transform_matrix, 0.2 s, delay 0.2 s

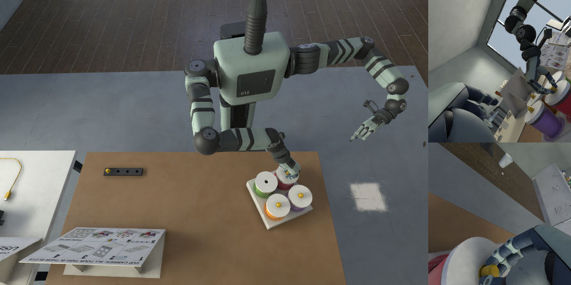R 417 103 162, 1 0 -100, 69 72 1, 8, tips 12 27 104, 18 48 105, 4 47 104, -11 43 103. L 355 375 257, 29 -55 -78, -37 69 -63, 61, tips 13 11 103, 13 -89 104, 6 -36 62, -8 -34 56. Base. Camera 734 -228 1106, -48 4 -87, 17 98 -5
right matrix: -0.722 0.692 0.015 0.417 0.692 0.722 -0.001 0.103 -0.011 0.010 -1.000 0.162; gripper: 0.008; thumb: 0.012 0.027 0.104; index: 0.018 0.048 0.105; middle: 0.004 0.047 0.104; ring: -0.011 0.043 0.103
left matrix: -0.884 -0.367 0.289 0.355 -0.467 0.688 -0.555 0.375 0.005 -0.625 -0.780 0.257; gripper: 0.061; thumb: 0.013 0.011 0.103; index: 0.013 -0.089 0.104; middle: 0.006 -0.036 0.062; ring: -0.008 -0.034 0.056
base: 0.000 0.000 0.000

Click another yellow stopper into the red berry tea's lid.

right matrix: -0.722 0.691 0.008 0.416 0.691 0.722 -0.008 0.103 -0.012 0.000 -1.000 0.166; gripper: 0.000; thumb: 0.015 0.044 0.098; index: 0.017 0.038 0.101; middle: 0.003 0.044 0.103
left matrix: -0.884 -0.368 0.288 0.357 -0.468 0.688 -0.555 0.376 0.006 -0.625 -0.781 0.256; gripper: 0.060; thumb: 0.014 0.010 0.103
